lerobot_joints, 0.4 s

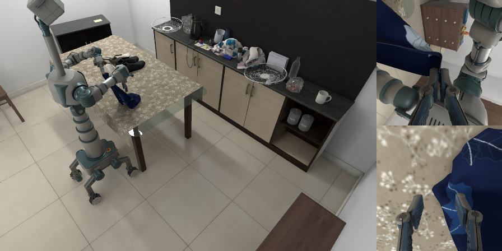R joints 96 -9 -120 65 -73 66 -98, 499 105 826, 0 -3 -100, -22 -98 3, 50. L joints 66 49 -50 129 -53 62 -123, 304 31 1126, -32 -85 -42, -6 -42 90, 2. Torso joints 345. Base. Camera -393 -1646 2235, 49 50 -71, 71 -70 0
{"right_j1.pos": 96.1, "right_j2.pos": -9.4, "right_j3.pos": -120.2, "right_j4.pos": 64.7, "right_j5.pos": -73.2, "right_j6.pos": 65.6, "right_j7.pos": -97.9, "right_grip.pos": 52, "left_j1.pos": 66.5, "left_j2.pos": 49.3, "left_j3.pos": -49.6, "left_j4.pos": 128.5, "left_j5.pos": -52.7, "left_j6.pos": 62.4, "left_j7.pos": -123.3, "left_grip.pos": 2, "t1.pos": 345.1, "forward.pos": 0.0, "left.pos": 0.0, "turn_left.pos": 0.0}

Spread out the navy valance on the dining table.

{"right_j1.pos": 95.8, "right_j2.pos": -9.6, "right_j3.pos": -120.6, "right_j4.pos": 65.9, "right_j5.pos": -73.9, "right_j6.pos": 64.9, "right_j7.pos": -96.9, "right_grip.pos": 52, "left_j1.pos": 66.5, "left_j2.pos": 49.3, "left_j3.pos": -49.7, "left_j4.pos": 128.5, "left_j5.pos": -52.8, "left_j6.pos": 62.4, "left_j7.pos": -123.2, "left_grip.pos": 0, "t1.pos": 345.1, "forward.pos": -0.1, "left.pos": 0.1, "turn_left.pos": 0.0}
